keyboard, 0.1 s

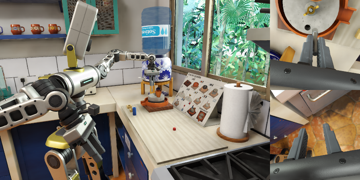R -123 335 483, 50 87 -3, -5 0 -100, 31. L 123 339 1390, 0 100 0, -95 0 -30, 9. Base. Camera 531, -1 27 96, 100 4 0

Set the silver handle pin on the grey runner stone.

L> d3 f4 w2 x9
